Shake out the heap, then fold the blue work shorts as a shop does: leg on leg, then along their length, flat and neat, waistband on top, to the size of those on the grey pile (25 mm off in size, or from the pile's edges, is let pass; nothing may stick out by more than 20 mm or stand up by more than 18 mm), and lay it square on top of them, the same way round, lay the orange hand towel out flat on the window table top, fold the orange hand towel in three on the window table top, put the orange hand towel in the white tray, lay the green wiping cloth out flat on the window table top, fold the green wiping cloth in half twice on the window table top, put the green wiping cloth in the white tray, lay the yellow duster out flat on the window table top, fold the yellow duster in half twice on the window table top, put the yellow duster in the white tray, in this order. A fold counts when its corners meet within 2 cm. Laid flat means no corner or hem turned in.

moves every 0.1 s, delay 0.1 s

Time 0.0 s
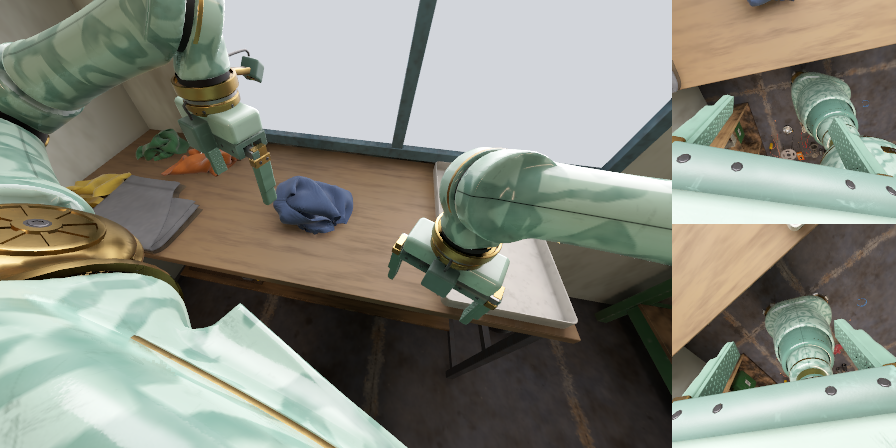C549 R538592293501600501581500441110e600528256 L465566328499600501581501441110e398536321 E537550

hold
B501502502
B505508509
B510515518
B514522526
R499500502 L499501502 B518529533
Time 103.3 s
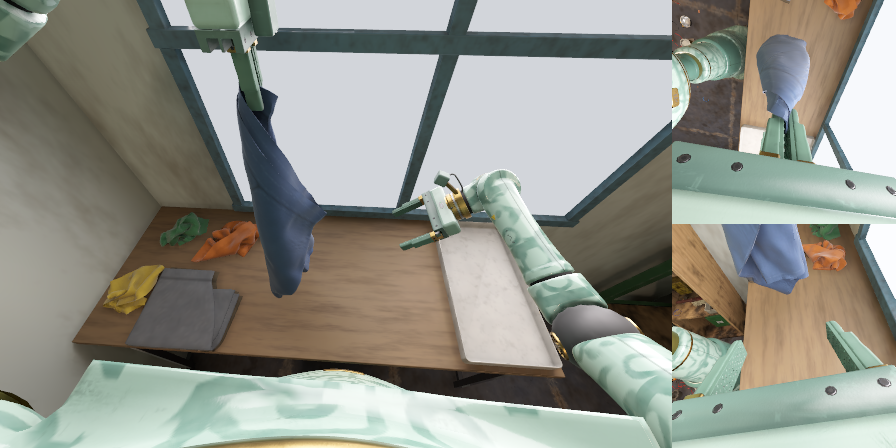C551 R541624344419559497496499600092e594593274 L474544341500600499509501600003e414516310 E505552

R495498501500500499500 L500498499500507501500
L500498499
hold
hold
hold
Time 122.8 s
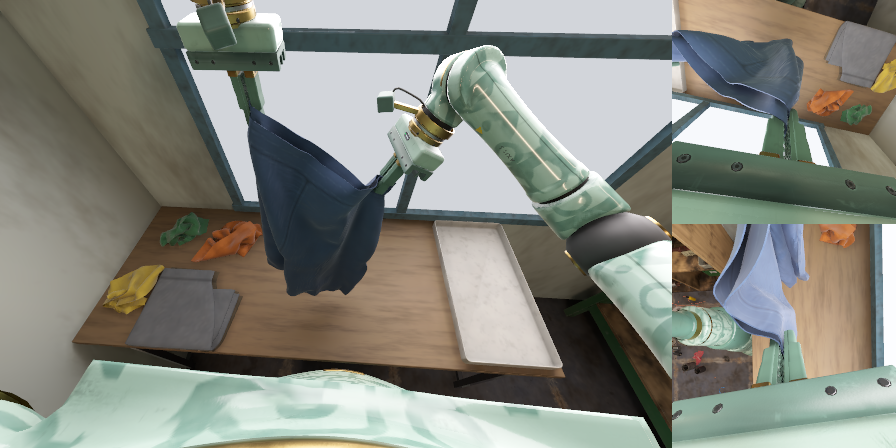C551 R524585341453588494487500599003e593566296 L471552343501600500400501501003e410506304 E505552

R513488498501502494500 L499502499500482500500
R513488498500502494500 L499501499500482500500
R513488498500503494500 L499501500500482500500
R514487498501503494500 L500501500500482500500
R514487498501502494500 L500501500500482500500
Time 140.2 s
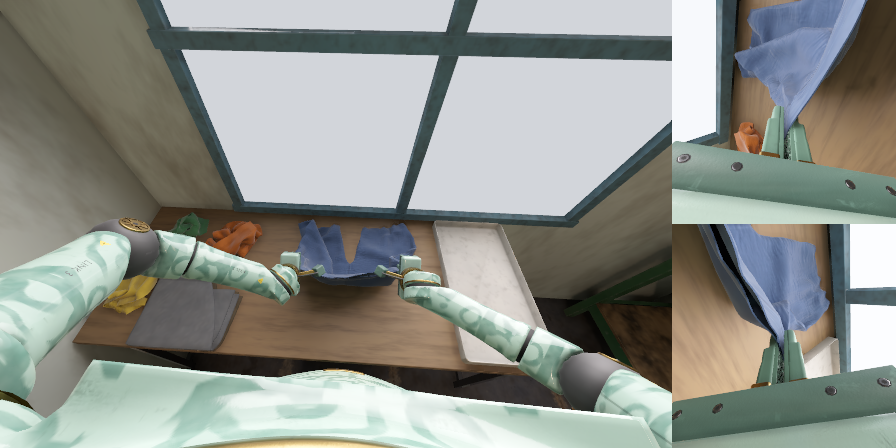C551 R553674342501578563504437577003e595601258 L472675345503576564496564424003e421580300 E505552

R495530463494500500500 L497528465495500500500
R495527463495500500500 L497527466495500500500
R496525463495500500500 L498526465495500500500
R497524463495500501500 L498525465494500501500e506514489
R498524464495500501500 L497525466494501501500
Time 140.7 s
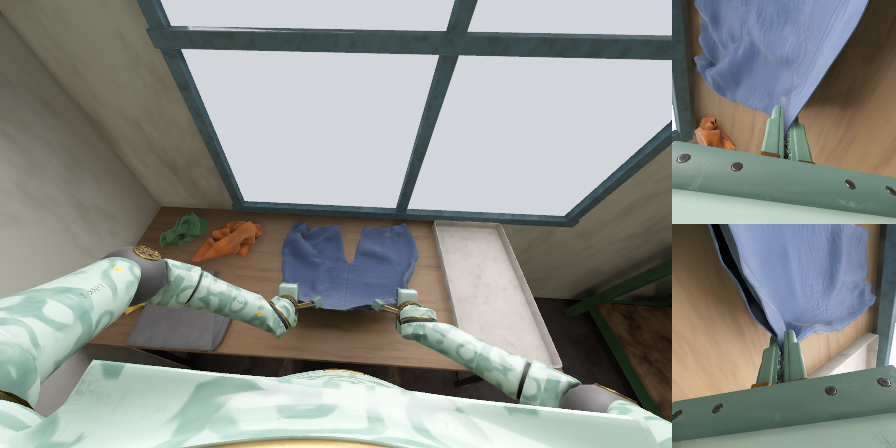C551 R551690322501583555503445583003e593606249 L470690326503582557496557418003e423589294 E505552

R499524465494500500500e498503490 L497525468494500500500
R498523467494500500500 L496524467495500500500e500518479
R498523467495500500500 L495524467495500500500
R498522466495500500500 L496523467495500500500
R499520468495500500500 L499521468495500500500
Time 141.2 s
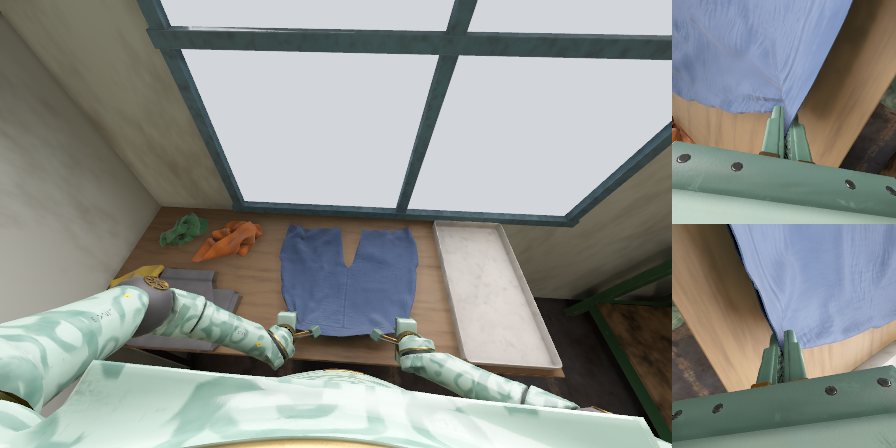C551 R550703303501588547504453588003e591608243 L469704308503587548496548413003e424597285 E505552

R501515476496500501500 L500515475496500500500
R501509484 L501509483
R500504492 L500505492
R500501497499500500500 L500501497499500500500
hold
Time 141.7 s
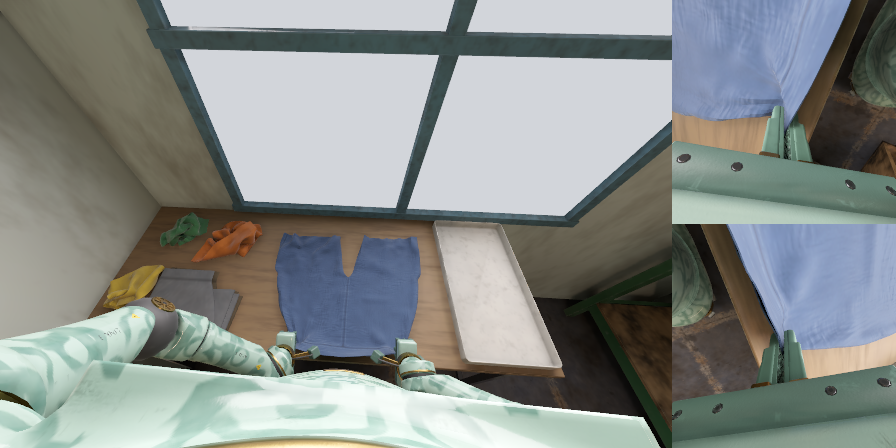C551 R550710292500590543504457590003e590609238 L468711297503590544496544410003e427601279 E505552

hold
hold
hold
R500500500 L499500500
R500502499 L499502499
R499504498 L500504497
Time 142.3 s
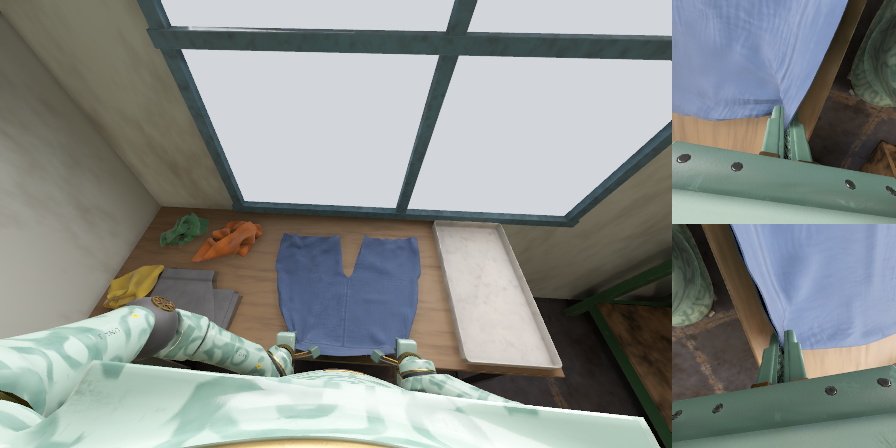C551 R550710292500591542504458591003e590609239 L468711297503590543496543410003e427601279 E505552

R499505497 L500505496
R500505497 L500504496
R500506497 L500504497
R500506497 L500505497
R500505497 L500505497
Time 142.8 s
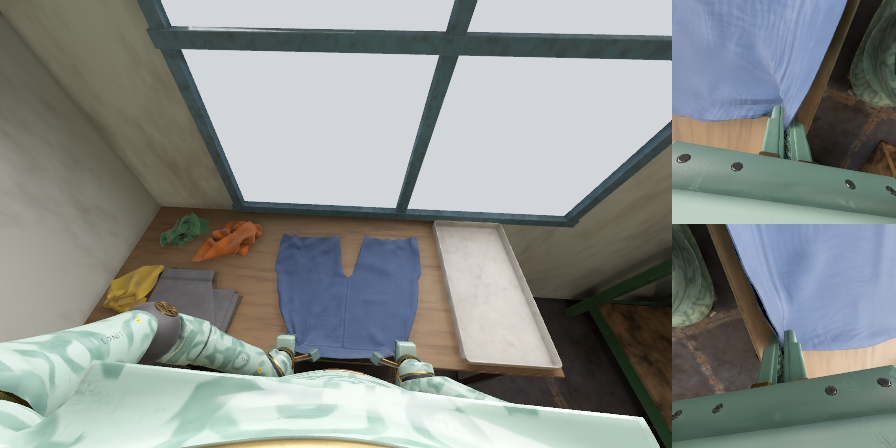C551 R550713291500591542504458591003e588610239 L468714296503590543496543410003e428603277 E505552

R500505498 L500505497
R500499500 L500499500
L499497499
R500499500 L499499500
hold
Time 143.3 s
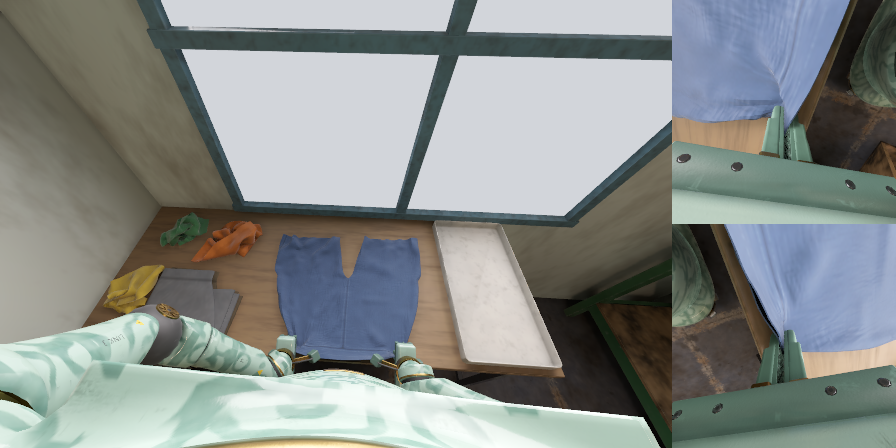C551 R550714291500591542504458591003e587610238 L468714295503590543496543410003e428603277 E505552

hold
hold
hold
R499499495 L499498495501500500500
R499498490501500500500 L499496490
R500497486502499499500 L499496485502500500500
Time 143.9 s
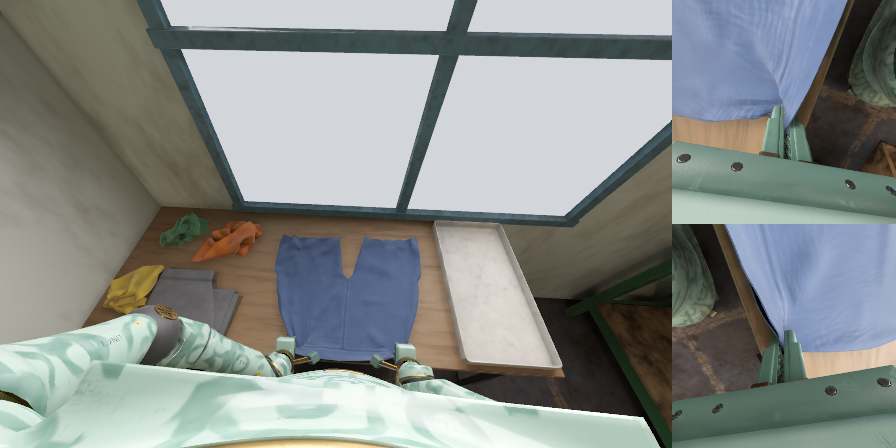C551 R550713289500591542504458591003e587610238 L468714293503590544496544410003e428603276 E505552

R500496485503499499514 L499496485503500501514
R500495488502500500507 L499497488502500501507
R500496492501501500515 L499497492501500500512
R500497496 L499497497
R500497498500500500526 L500498498501500500513
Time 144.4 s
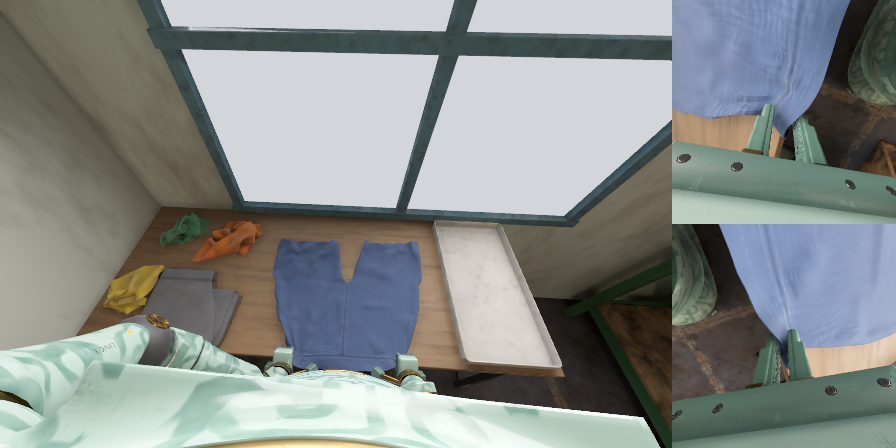C551 R550712284501589545504455589022e589610232 L467712288502589546496546412023e425604273 E505552

R500497498 L501498498500500500500
R501496497500500500508 L500496497499500500509
R502487496497500500500 L498488496497500500500
R502478495494500500505 L497480495494500500505e484488513
R503473495491501501500 L495473497491498500500
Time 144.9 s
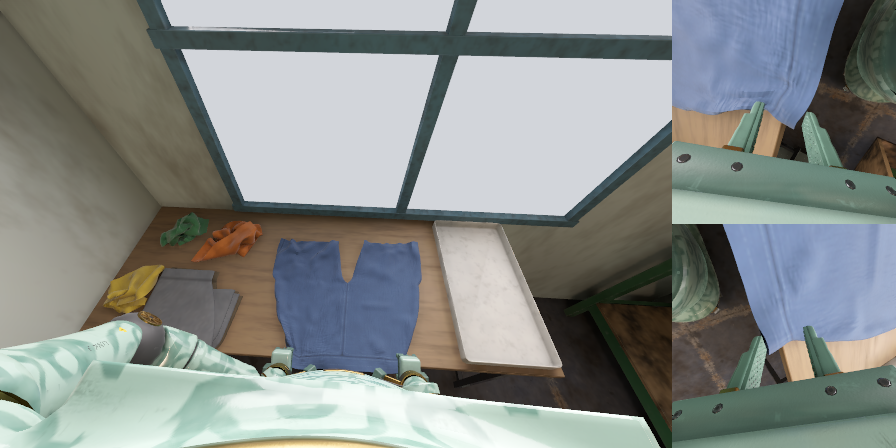C551 R551707282501591542504458590049e592609231 L467708286502590544496544410050e422603274 E505552

R505473498490503502500 L494470500490496500500
R507473507490508502500 L493471509490493499500
R509474515490512502500 L493474517490489498500
R511474519490514503500 L493475521490486498500e487478520
R512474521490514503500 L493475522490485498500
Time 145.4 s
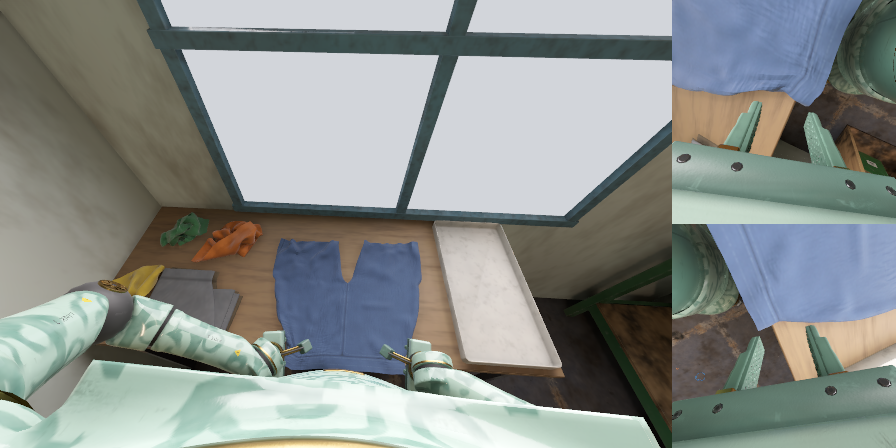C551 R554693285502597526517474595049e601604232 L464693290500596527509527404050e411593282 E505552

R512474522491514503500e507494518 L492475521490485498500
R512475522491515503500 L491476520490486498500
R512475522490515503500 L491476520490486498500
R511475520490514503500 L492476520491486498500
R509477517492512503500 L492479517492488499500
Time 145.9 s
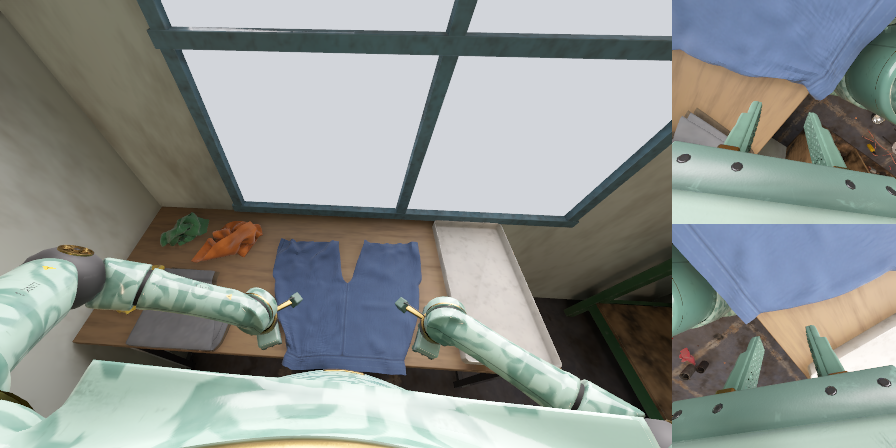C551 R560679296501600508543492590049e605602241 L459680301499600509535509407050e404581290 E505552

R506482513494509502500 L493484513493491499500
R503490507497505501500 L496491507496495499500
R501497502499502500500 L499496503499498500500
L500499500
hold
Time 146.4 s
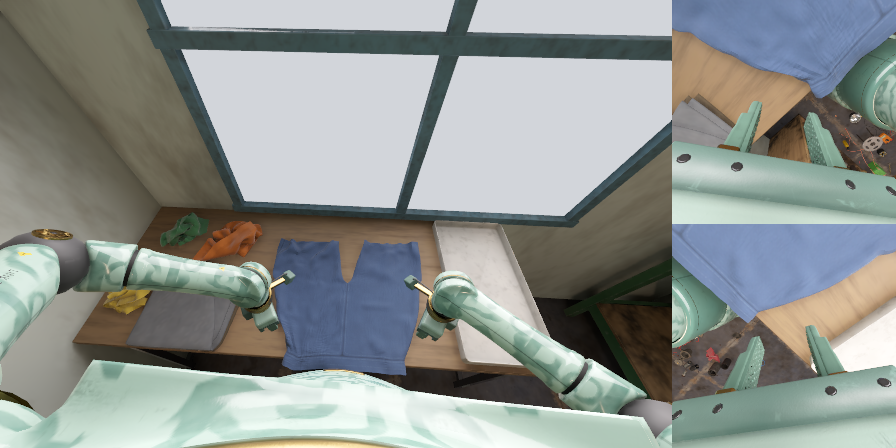C551 R562673301499600501553500585049e605600246 L457674305500600501546501411050e401575293 E505552

hold
hold
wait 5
Re502503501 Le498501502
hold
Re503507501 L499499500e496503501
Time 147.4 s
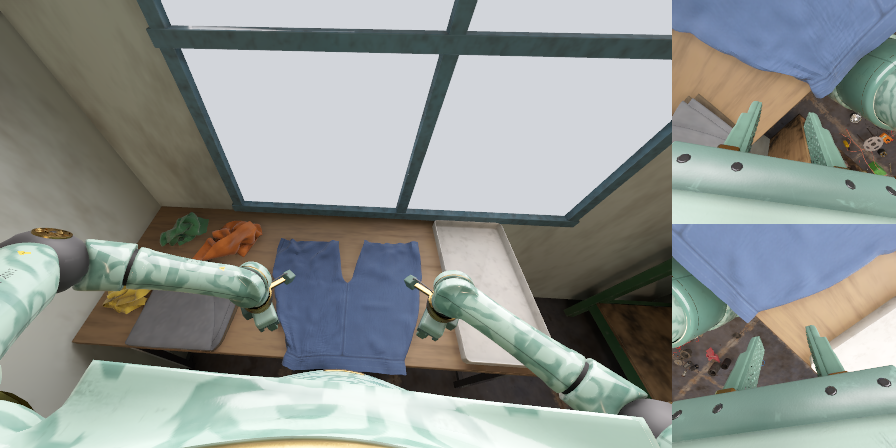C551 R562672300499600501553500585049e605599246 L457673305499600502546502411050e401574293 E505552

Re503509501 Le495504501
R500499500e504511501 Le495506502
Re504510502 Le495506502
Re505511502 Le495507501
Re505512502 Le495508502
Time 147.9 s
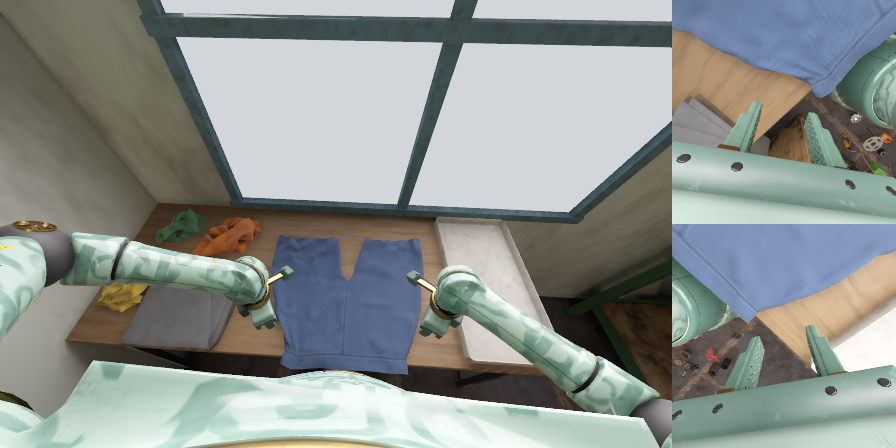C551 R562666300499600501553500585049e607598246 L457667305499600502546502411050e399570293 E505552

Re505514503 Le494509502
Re506515504 L500499500e494509502
Re506515504 Le494510502
Re506515505 Le494510502
Re506515506 Le494510502
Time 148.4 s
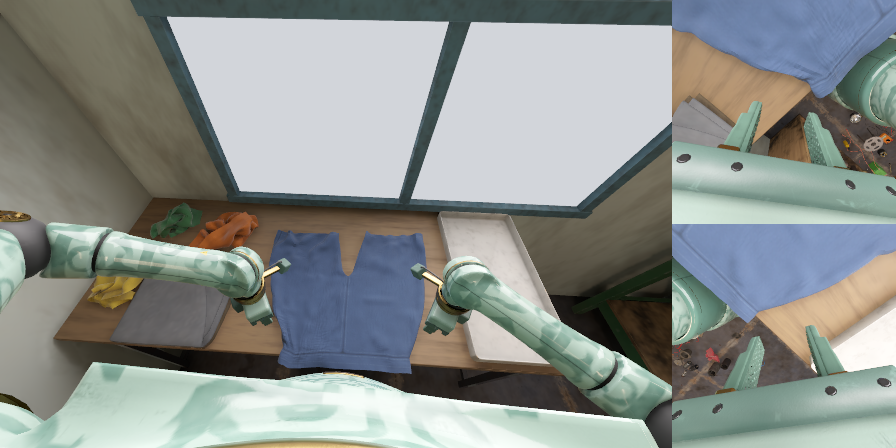C551 R562656299499600501553500585049e610595246 L457657304500600502546502411050e395565293 E505552

Re506515506 Le495510503
Re506515506 Le495510503
Re506515507 Le495511502
Re506514508 Le495511502
Re506513509 Le496510503
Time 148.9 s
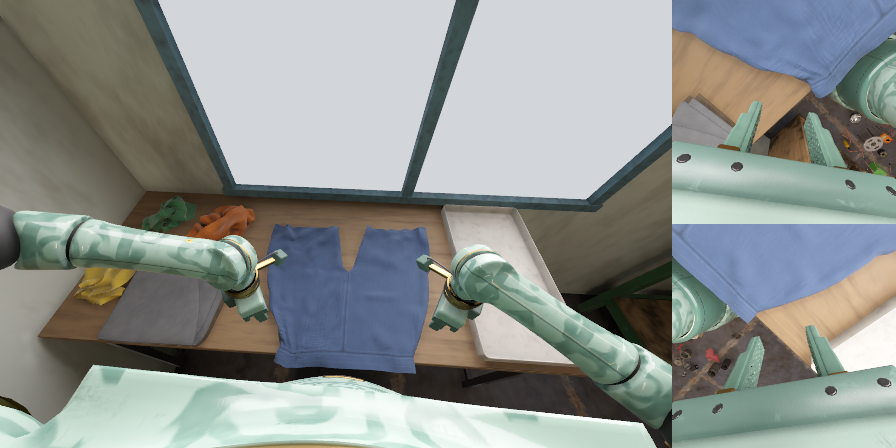C551 R562644298499600501553500585049e614592248 L457645303500600502546502411050e392559293 E505552

Re506513509 Le496510503
Re506513510 Le496511503
Re507512511 Le496511503
Re507512512 Le496511503
Re507511512 Le497511503
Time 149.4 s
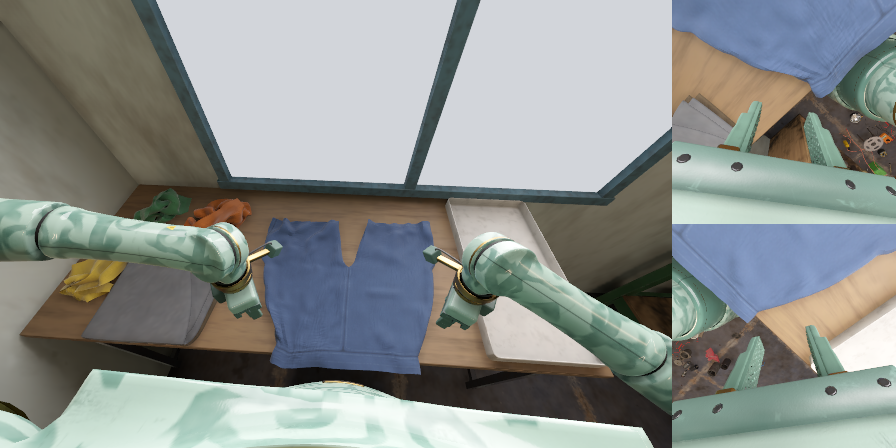C551 R562633296499600501553500585049e617587251 L457634301500600502546502411050e389553292 E505552

Re507510512 Le497511504
Re506509513 Le497510504
Re506508513 L500501499e498510504
Re505507511 Le498509503
R500501500e504505509 Le499507503
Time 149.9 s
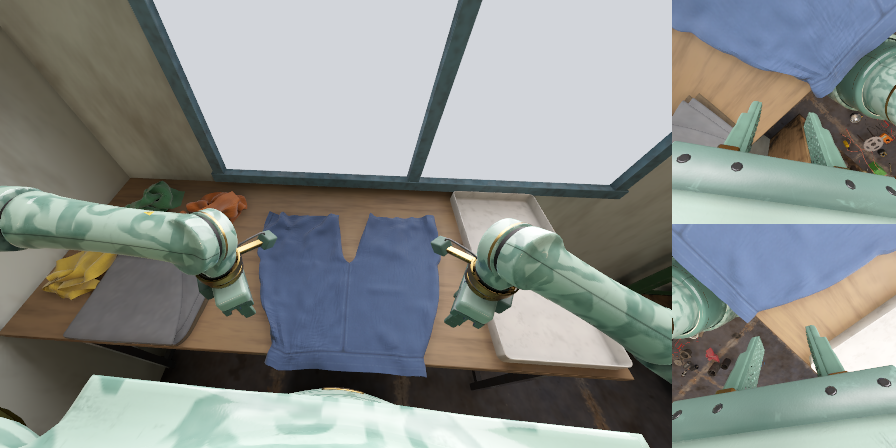C551 R562621294499600501553500585049e621581255 L457623298500600502546502411050e387548291 E505552

Re503504507 Le499505502
Re503503506 Le499505502
R500500499
Re501503504 Le500503502
L500501500
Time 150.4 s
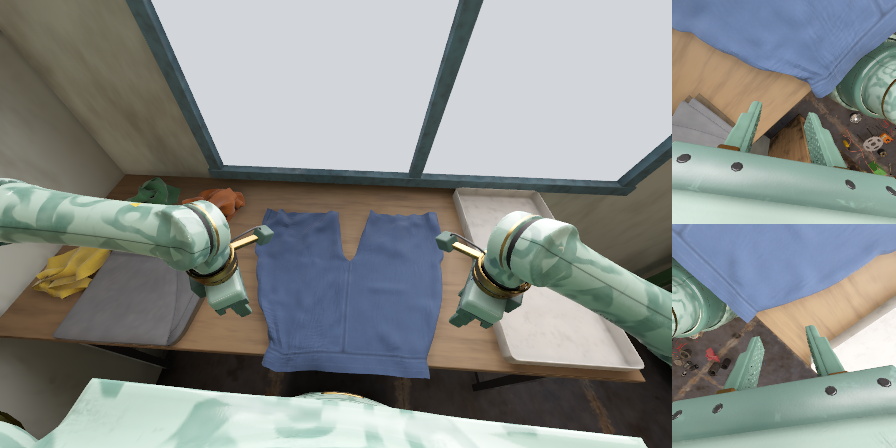C551 R562617292499600501553500585049e622578257 L456618297500600502546502411050e386546291 E505552

hold
R500500500
L500500499
hold
hold
hold
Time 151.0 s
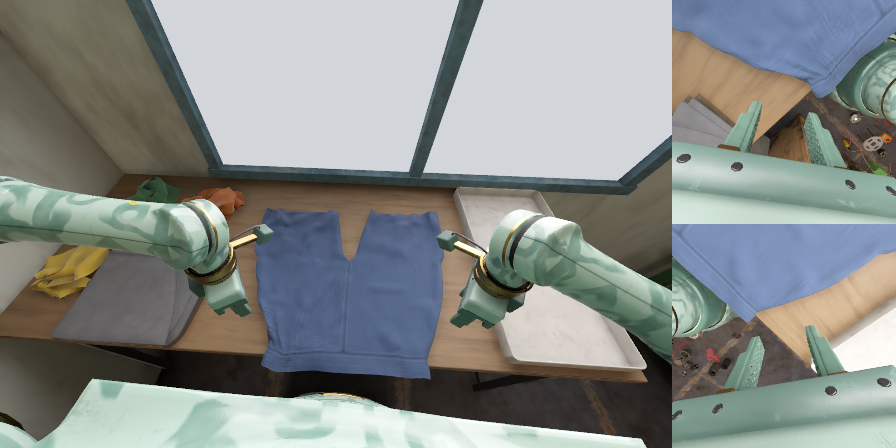C551 R562616292499600501553500585049e622578257 L456617297499600502546502411050e386545291 E505552

E492500
E482500
E477500
hold
hold
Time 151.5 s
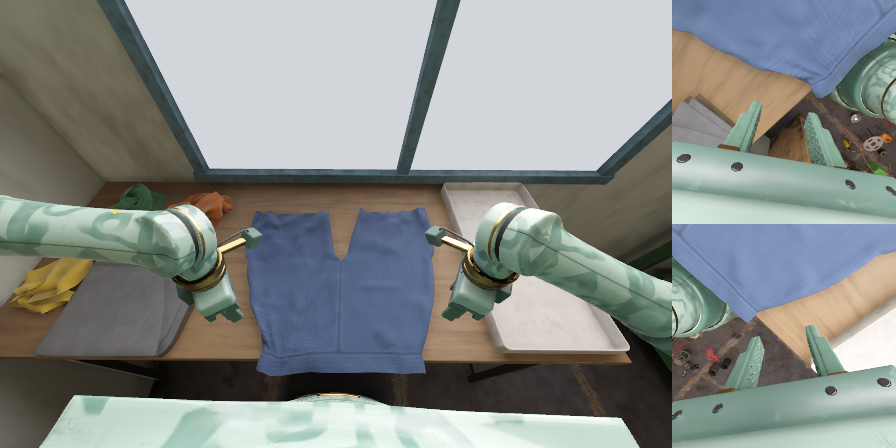C551 R558616296499600501547500588049e620578265 L452617293499600501552502414050e383545283 E501552

hold
hold
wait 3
R493499499500503500500 L499499507500497500500
R485499498500505500500 L496498517501494500500
R476498498500508500500 L492497529501490499500
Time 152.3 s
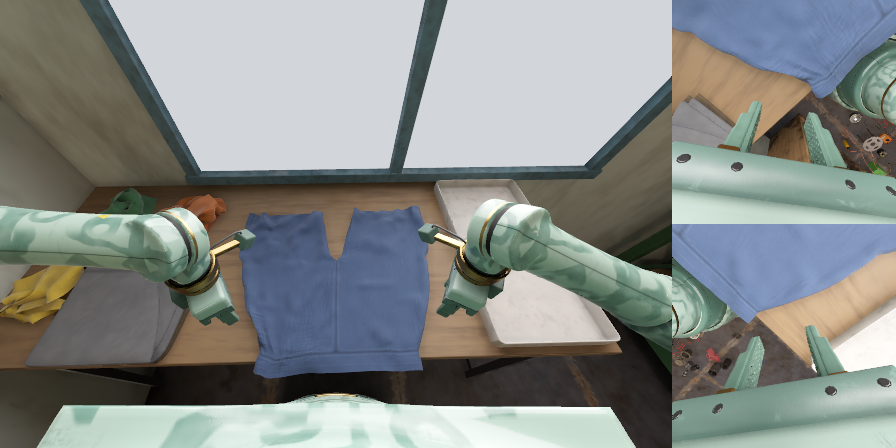C551 R555616297499600501547500588049e619578269 L451617294499600501555502416050e382545281 E500552

R470498498500511500500 L488496538502487499500
R467498497500513500500 L487497541502486499500
R465498496499513500500e472502528 L487499541502486500500
R463498496499512500500 L487499541502486500500
R462499497500512501500 L486499542502486499500
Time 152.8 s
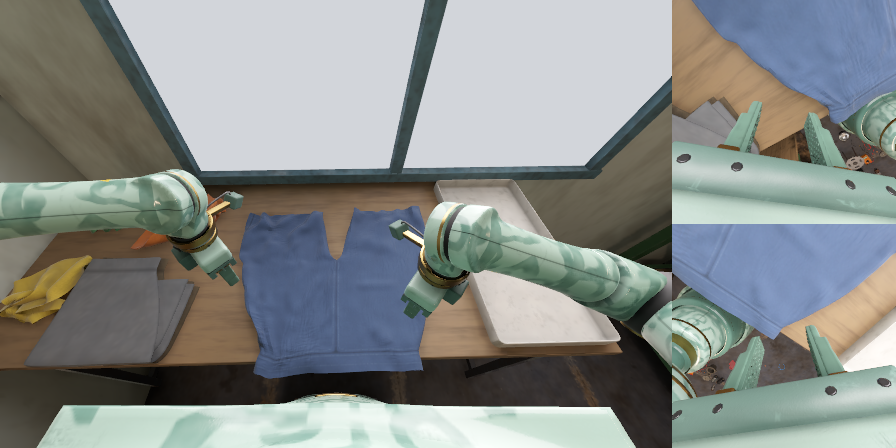C551 R540615295499600501564500577049e608579282 L445616313500600504572503431050e382543281 E500552

R462499498500513501500 L487498541502486499500
R463498497500513501500e466500520 L487498541503486500500
R465498496500512500500 L488498542503485500500
R466499497500512500500 L489497542502485499500
R465498497500513501500e466497513 L490497540502486499500
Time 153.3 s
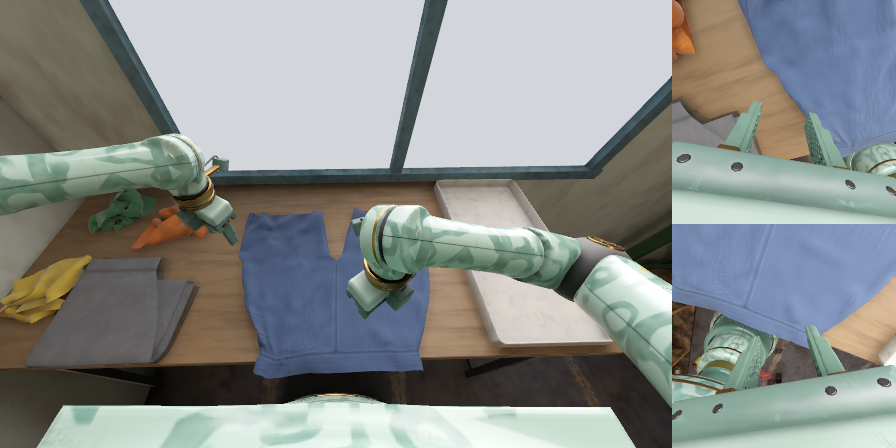C551 R520614293500600501580500560049e589577294 L438615335499600507588504452050e385543285 E500552

R464497497500513501500 L491497537503487500500
R462497496500513501500 L494498531503488500500
R460499497500513501500e460499507 L497499525503488499500
R458500496500513501500 L499500521503489499500
R456500494500513501500 L501499519504489499500
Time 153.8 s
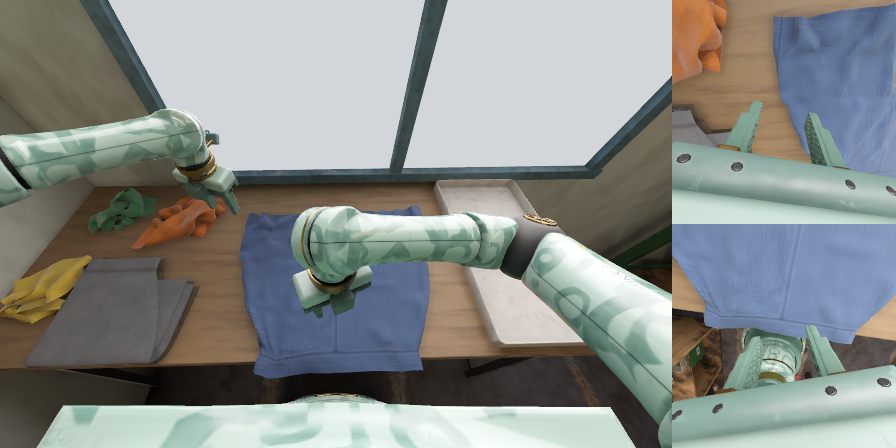C551 R499614292500600501592500539049e569575301 L434614353499600510597504475050e392543292 E500552

R457499493500513501500e458497499 L502499518504489499500
R459499493500513501500 L501500518503490499500
R459499493500513501500e460497494 L500500518503490499500
R460499493501512501500 L500500517503490499500
R467499494501510501500 L501500514503492499500
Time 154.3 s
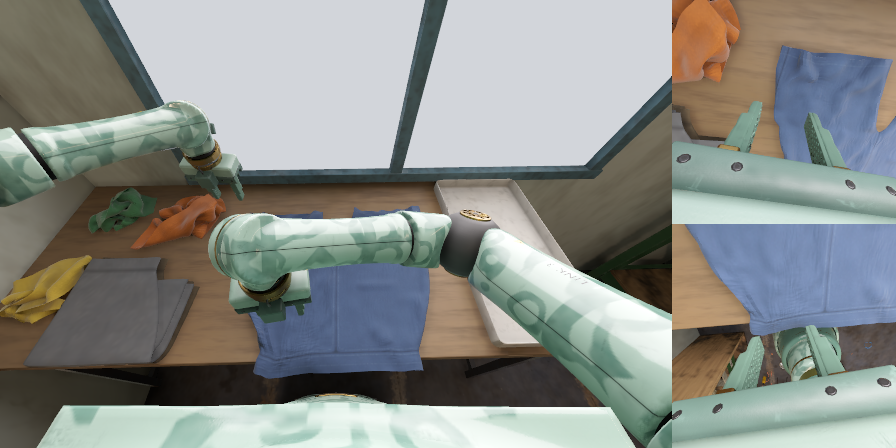C551 R476614288500600501599500515049e547572300 L434614364498599515600502495050e397544296 E500552

R476499496500507501500e478499493 L502499510502494499500
R488499498 L502499505
R497499499500501501500 L501499502
hold
hold
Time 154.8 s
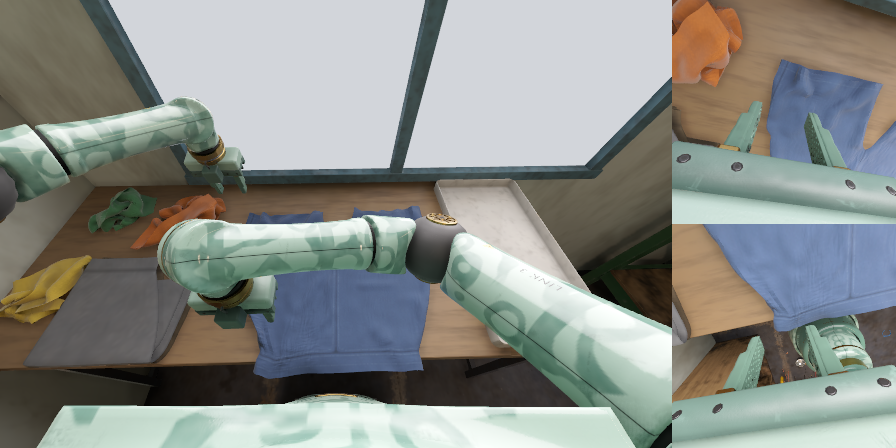C551 R466613286500600501600500504049e536571298 L435614369498599517600501504050e400544297 E500552

hold
R500500500
hold
L501499499
hold
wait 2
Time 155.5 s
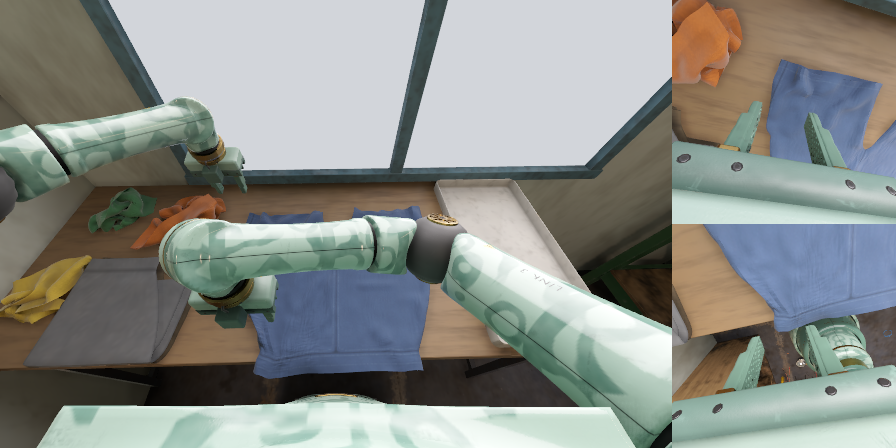C551 R466613287499600501600501504049e537571298 L435614368498599517600501504050e400544297 E500552

R500502497e500494504 L500502500
R500509497e500484513 L500508500e499513500
R501516498e500480519 L501517500e497526500
R501522500e498484519 L500524500e497534501
R500526500499500500500e496490515 L500528501e497536501
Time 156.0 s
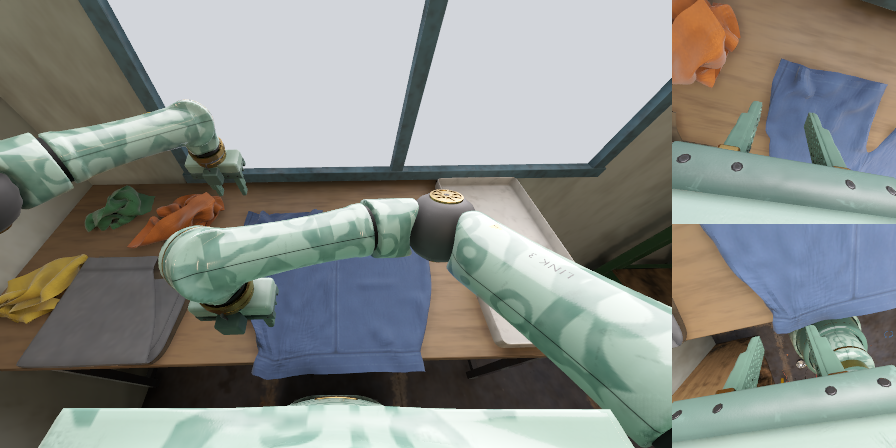C551 R466615284500600501600500504049e537562301 L435615367498599517600501504050e400546296 E500552

R500525500e496496511 L500526500e497533501
R500521500e496500509 L500521499e496528501
R500518500e496502508 L500518499e496525502
R500518499e496503508 L500519499e496525502
R500519499e495502507 L500519500e496526502
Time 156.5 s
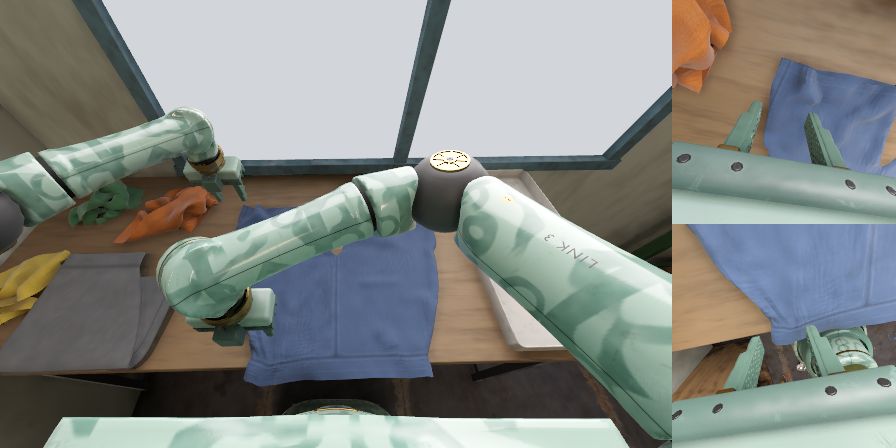C551 R466616281500600501600500504049e534549303 L435617363498599517600501504050e398551293 E500552

R500519500e493499507 L500518500e496526502
R501515500e493496506 L500514499e495525502
R501508499e493490504 L500507499e496518501
R500501499501500500500 L501500499
hold
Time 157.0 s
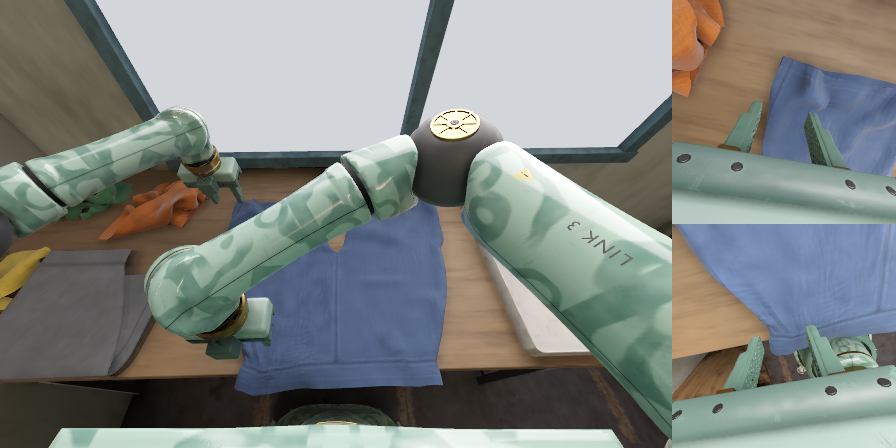C551 R466613277500600501600500504049e531537302 L435614359498599517600501504050e395554289 E500552

hold
hold
R500501500 L500502501
R498505497 L500505504498500500500
R496509494 L499509507496500500500
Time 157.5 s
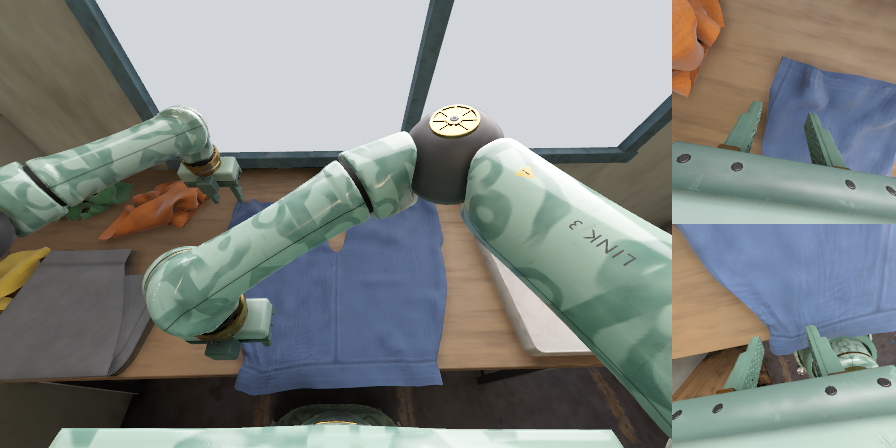C551 R466614277500600502600500504049e530536302 L435614360498599517600501504050e395554290 E500552

R493516491 L498516511494500500500
R492521489e490519494 L496521515493500500500
R493522489 L498522514493500500500
R495521492e497526495 L499520511494500500500
R498518495 L500517506496500500500
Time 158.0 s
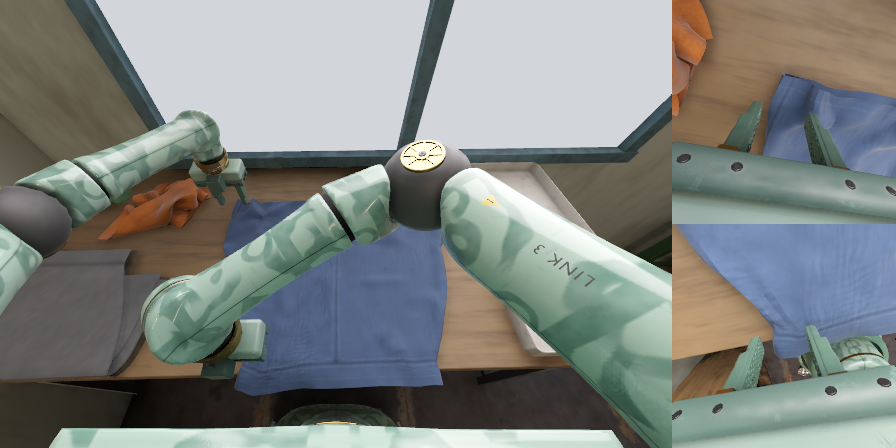C551 R462623272500600501600500504049e526543299 L434624366499600505600501504050e406557296 E500552

R499514498499500500500e502518497 L499516501497500500500
R499510499 L499512499
R500508499e503513498 L500508499
hold
R501501500
